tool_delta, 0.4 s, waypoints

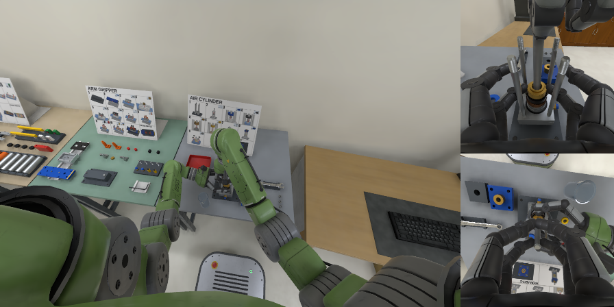R -16 656 340, 0 100 0, -100 0 1, 0, tips 18 -7 144, 18 3 142, -18 10 146, -18 -11 146. L -18 736 359, 96 26 -14, -14 0 -99, 74, tips 18 45 147, 18 -45 147, -18 -22 147, -18 22 147. Base. Camera 839, 0 81 59, 100 0 0

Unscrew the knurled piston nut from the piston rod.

R500500500500500500521t500488503i500516504m500509501r500490501 L500500500500500500501t500500500i500500500m500507498r500492498 B500500500
